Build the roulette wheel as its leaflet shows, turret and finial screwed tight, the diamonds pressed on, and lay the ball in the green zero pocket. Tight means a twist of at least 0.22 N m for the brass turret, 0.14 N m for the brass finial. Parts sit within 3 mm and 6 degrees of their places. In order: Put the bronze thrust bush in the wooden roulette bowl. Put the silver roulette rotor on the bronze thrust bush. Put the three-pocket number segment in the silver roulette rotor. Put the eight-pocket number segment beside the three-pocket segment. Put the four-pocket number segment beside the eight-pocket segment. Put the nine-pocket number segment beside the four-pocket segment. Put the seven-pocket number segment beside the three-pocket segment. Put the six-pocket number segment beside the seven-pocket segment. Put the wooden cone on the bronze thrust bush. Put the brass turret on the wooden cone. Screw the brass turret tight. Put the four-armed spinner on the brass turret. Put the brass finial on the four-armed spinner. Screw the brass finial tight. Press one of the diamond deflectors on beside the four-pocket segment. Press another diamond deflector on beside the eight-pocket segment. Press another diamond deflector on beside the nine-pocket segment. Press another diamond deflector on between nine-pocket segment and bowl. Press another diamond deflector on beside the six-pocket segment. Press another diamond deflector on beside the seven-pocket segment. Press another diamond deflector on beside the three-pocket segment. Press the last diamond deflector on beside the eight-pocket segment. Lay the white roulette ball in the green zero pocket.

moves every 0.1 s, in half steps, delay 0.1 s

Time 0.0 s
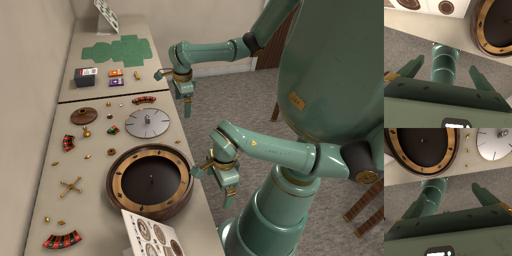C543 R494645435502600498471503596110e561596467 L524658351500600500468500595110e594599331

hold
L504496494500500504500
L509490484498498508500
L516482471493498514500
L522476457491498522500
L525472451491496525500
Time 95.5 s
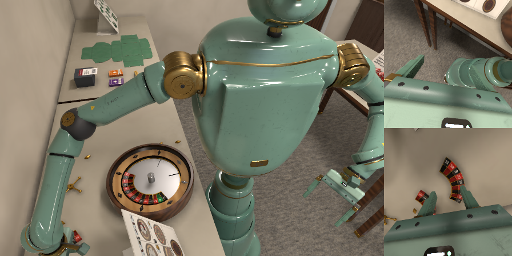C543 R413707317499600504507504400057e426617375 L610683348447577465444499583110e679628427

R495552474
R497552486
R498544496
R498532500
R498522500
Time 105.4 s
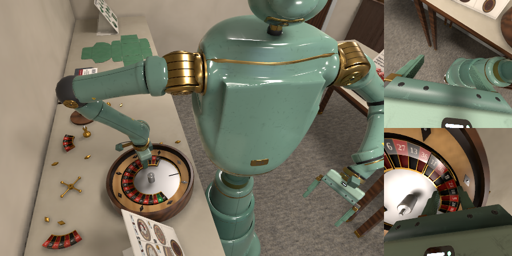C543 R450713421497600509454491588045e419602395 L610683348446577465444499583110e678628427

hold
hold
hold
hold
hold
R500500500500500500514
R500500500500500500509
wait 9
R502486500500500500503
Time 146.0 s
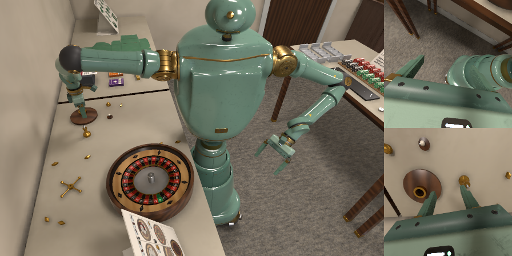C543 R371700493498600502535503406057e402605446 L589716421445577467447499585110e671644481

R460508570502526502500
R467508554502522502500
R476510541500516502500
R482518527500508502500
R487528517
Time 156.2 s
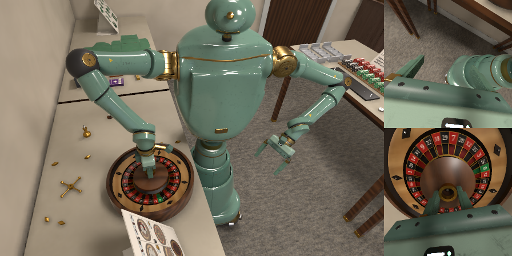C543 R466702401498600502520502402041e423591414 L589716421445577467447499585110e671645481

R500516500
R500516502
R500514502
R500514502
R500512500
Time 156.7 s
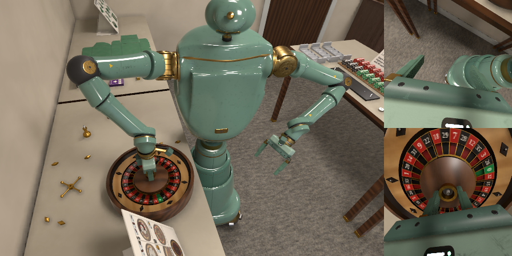C543 R466707401498600502520502402041e423595412 L589716421445577467447499585110e671645481

R500510500
R500506500
hold
hold
hold
hold
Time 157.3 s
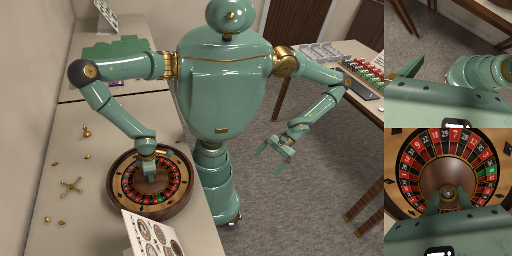C543 R466709401498600502520502402041e423598411 L589716421445577467447499585110e671645481

hold
hold
hold
R500500502500500500514
R500500502500500500513
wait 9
R500488500
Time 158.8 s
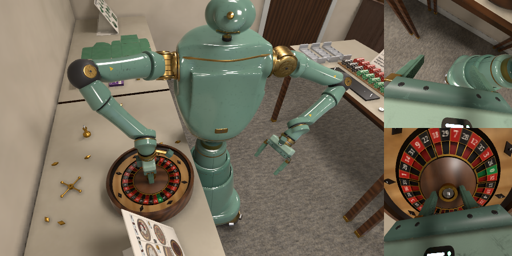C543 R466709401498600502520502402054e423598411 L589716421445577467447499585110e671645481

R500474500
R500462500
R500454502
R500454500
R500460500
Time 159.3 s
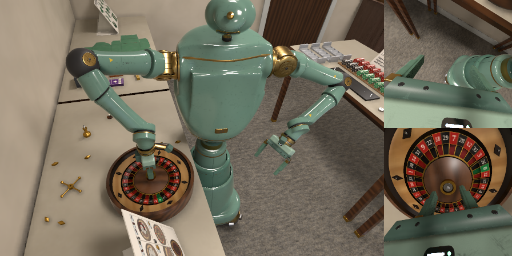C543 R466700401498600502520502402054e423591414 L589716421445577467447499585110e671645481

R500472500
R500482500
hold
R500498502
hold
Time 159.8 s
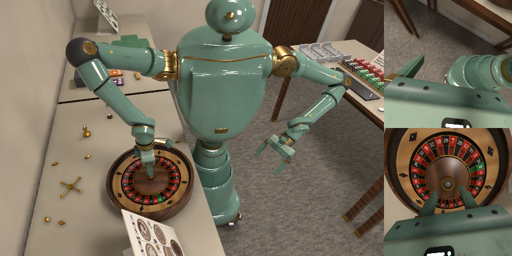C543 R466695401498600502520502402054e424584418 L589716421445577467447499585110e671645481

R500498500
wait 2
R500500498e494506502
R502500492498496498500
R505500486496492498500e483516509
R505498478494488496500e473526514
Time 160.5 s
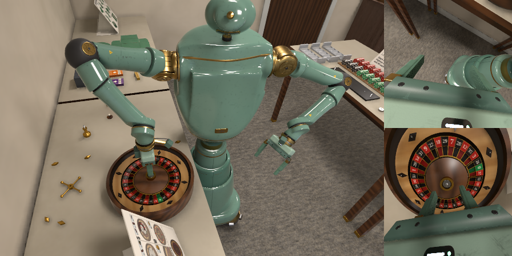C543 R466695400499600501522501402054e423585418 L589716421445577467447499585110e671645481

R506496468492486494500e467534520
R502494460490484493500e461540524
R497494456488482493500e456550532
R489488449484482495500e454558541
R477486447482482497500e451566551
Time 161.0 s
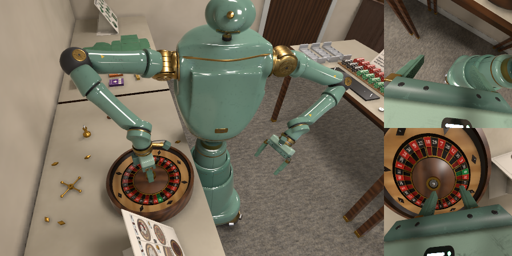C543 R466694391504600493536492407054e414595424 L589716421445577467447499585110e671644481

R463482446482482497500e453572559
R445482449482484499500e456576568
R422482457484488503500e461578578
R402484468486490507500
R385486485487492509500e479582595
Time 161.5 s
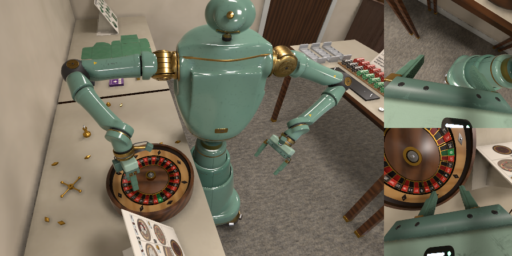C543 R451689378506597479549478416054e402614441 L589716421445577467447499585110e671645481

R367490506489496509500e488580601
R352498534495498512500
R344508563501500514500
R347512587505500512500e522562609
R351520618509502511500
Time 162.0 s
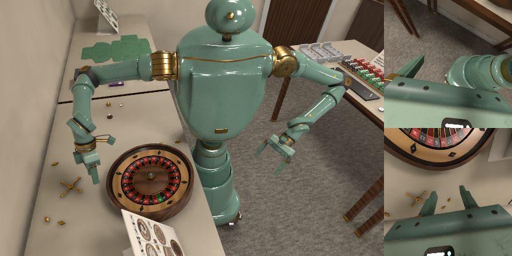C543 R413689387499597474554479419054e400636469 L589716421445577467447499585110e671645481

R362522640514502509500
R379524659516502507500e546544599
R402524669516502505500
R424524676518504503500e555530585
R442520671518504501500e556522573
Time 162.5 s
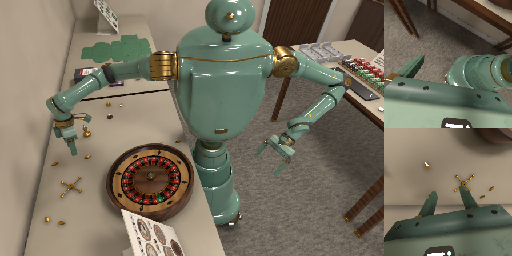C543 R381695428494599486554492416054e412648497 L589716421445577467447499585110e671645481

R461518662516502499500e554516563
R477514649514500497500e549510555
R491510626512500497500e544506545
R496506600510502497500e534504532
R500504576508502496500
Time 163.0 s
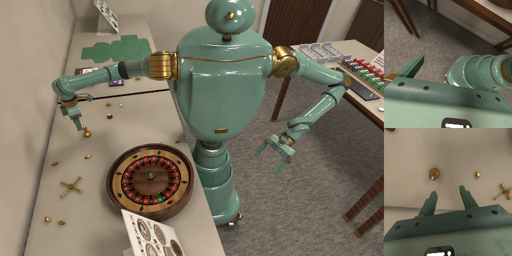C543 R374698468496600498553500415054e427653514 L589716421445577467447499585110e671645481

R501502548
R501500522504500500500
R502500504502500500500
hold
hold
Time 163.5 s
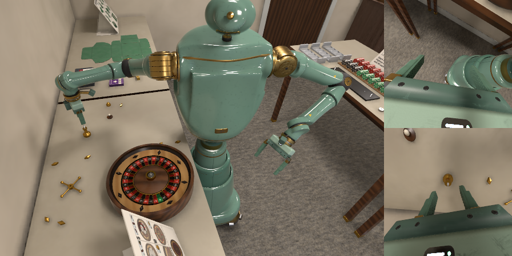C543 R374699477497600501553503415054e431652518 L589716421445577467447499585110e671645481

hold
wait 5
R498512500e507528486
R498528502e511548477
R498550502
R500564500
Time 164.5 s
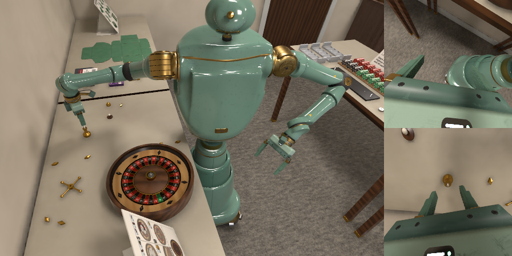C543 R374702477497600501553502415054e432657515 L589716421445577467447499585110e671645481

R500568500e518546473
R500564500
R500556500
R500546500
R500532500e502508496
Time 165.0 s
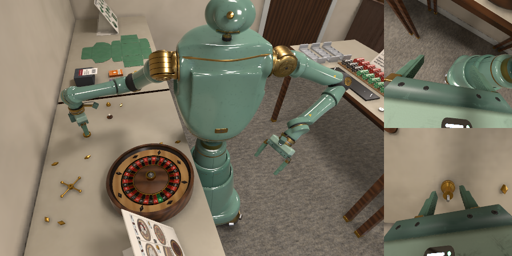C543 R373719477498600501552502415054e436668509 L589716421445577467447499585110e671645481

R500520500
R500510500
hold
hold
hold
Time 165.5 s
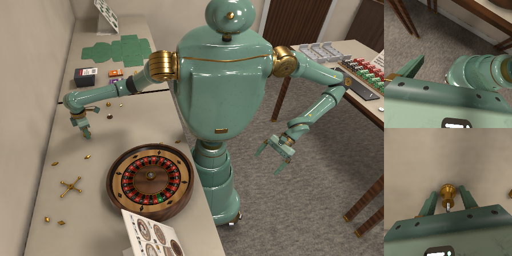C543 R373724477497600501553503415054e436670508 L589716421445577467447499585110e671645481

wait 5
R502500500
R504500502
hold
R500500500
hold
hold
R500500500500500500460
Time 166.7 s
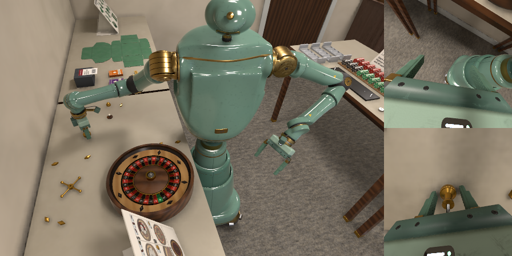C543 R374724477497600501553503415054e437670508 L589716421445577467447499585110e671645481

R500500500500500500460
R500500500500500500460
R500500500500500500490
R500500500500500500490
R500500500500500500490
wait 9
R502486500 L498494498500500500460
R502470500 L496488494500502500460
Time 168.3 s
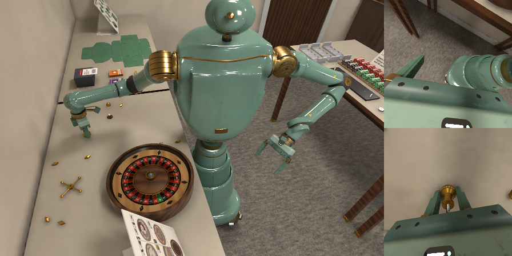C543 R374724477497600501553503415036e437670508 L589716421445577467447499585110e671645481

R500448500 L493480490500504500460
R500428498 L491472487500504500460
R509416490e483456525 L487462483500504500460
R517416483500498498500 L483456479500506500466
R521440475500486498500 L479452475500508500500
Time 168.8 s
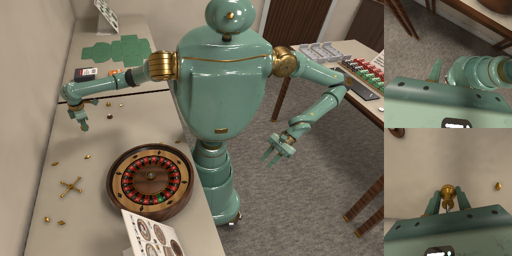C543 R375709476497600501552503415036e434662514 L587709418445577468449499586030e671645478

R524470471500472498500 L474452472500508500500
R530488462500466500500 L461458474500506502500
R537492452500464500500 L449468477498506502500
R543490446500464500500e494506492 L441482483498508500500
R543490446500464498500 L437492488500508500500
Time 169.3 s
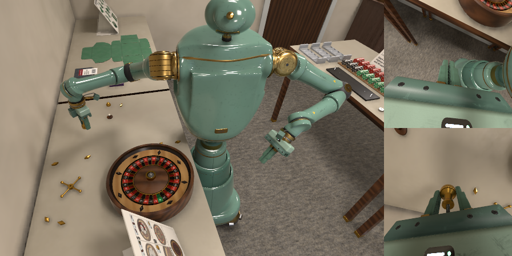C543 R382701467497600501571503430036e432657516 L578698411442577472455499589003e668652470

R543492446500464498500 L435494488500506502500
R543492448498464498500 L435496488500506502500
R543490448498464500500 L435496488500506500500
R543490446500464500500 L435498488500506500500
R543490446500464500500 L435498488500506500500
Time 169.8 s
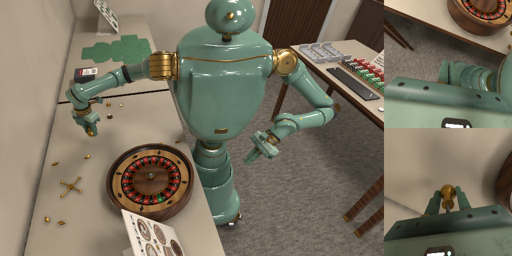C543 R393699453497600500591503458036e429657513 L560697408440576476461499592003e655667456

R545490448500464498500e479502475 L435498488500506500500
R545492448498464498500 L437496488498506502500
R545492448498464500500 L436498490498506502500
R547492451500464500500 L436498490500506500500
R549490455500464500500 L436498490500506500500
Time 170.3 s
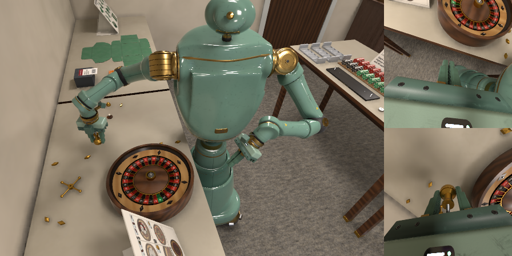C543 R404697439497600499600503491036e423657506 L542697405438576479467499594003e640675444

R552492459500464498500 L434498490500506502500e438520468
R554496465500466498500 L434498494500506502500
R554498467498466500500 L434498496500506502500
R556498469498464500500 L436500498500506500500
R558498469500464498500 L436502502498506500500
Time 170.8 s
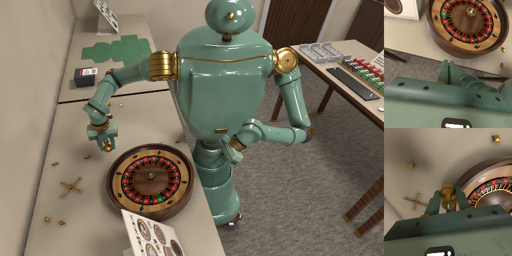C543 R417696428497600498597503524036e416656497 L524696403437576483472499596003e623680435

R560498469500464498500 L436502502498506502500
R560498469500464498500e483502453 L434502504500506502500
R558498469500466500500 L436502504500506502500
R558498469498464500500 L436502502500508502500
R558496469498464498500 L436502500500508502500
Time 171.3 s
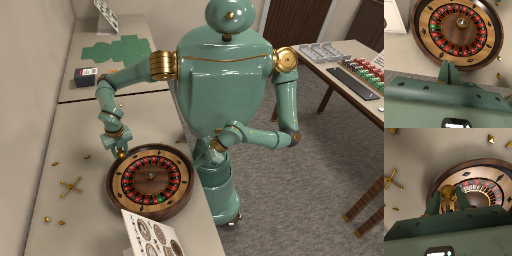C543 R432696420498600498583503555036e410655485 L506697404436575486478499598003e607680430

R558496467500464498500 L438500502500506500500e442500493
R558498467500464498500 L442502503498506500500
R556498469498464498500 L448508503498506502500
R554496471498466498500e496494432 L456516503500504502500
R543496478498468498500 L470524502
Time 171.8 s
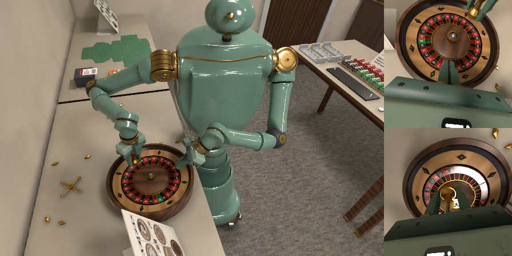C543 R447696410499600497560503580036e405650466 L490699404434575490485499599003e592680428

R531498484500470498500 L482530501
R533502484500476500500 L492530500
R539506480498482500500 L498530500
R539514480498486498500 L500526500
R533520486500490498500 L500520500
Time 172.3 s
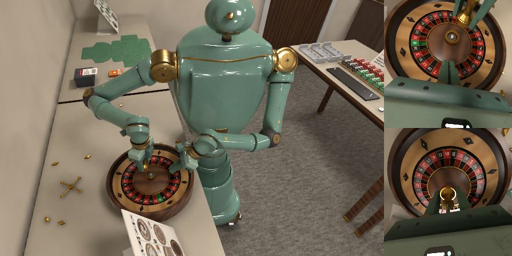C543 R457697405500600497538503592036e407653452 L484706404434575491485499599003e588681430

R522518493500492500500 L500514500
R514514497500494500500 L500510500
hold
R502500500
hold
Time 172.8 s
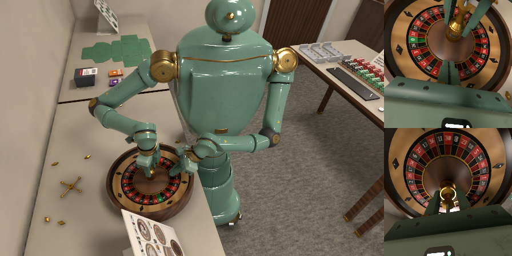C543 R462702402501600497532502595036e411659449 L484710404434575491485499599003e588682431

L500500502
hold
hold
hold
R500498502 L500498502
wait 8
L502504496500508500504
L502508492500514500500
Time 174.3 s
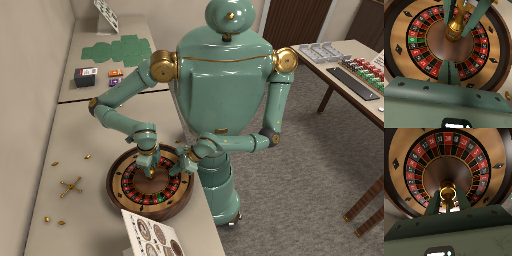C543 R462702402501600497532502595036e411659449 L484710404434575491486499599003e588682431

L503510488500518500500
L503512486500520500500
L503510490500516502500
L500506492500510502500
L502502496500506500500
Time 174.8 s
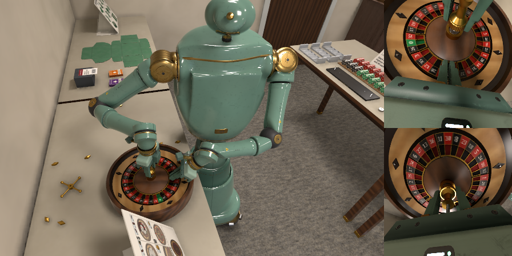C543 R462702402501600497532502595036e411659449 L485713401433574501501499600005e589679428

hold
hold
L500500502
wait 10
L500504500
L500508500
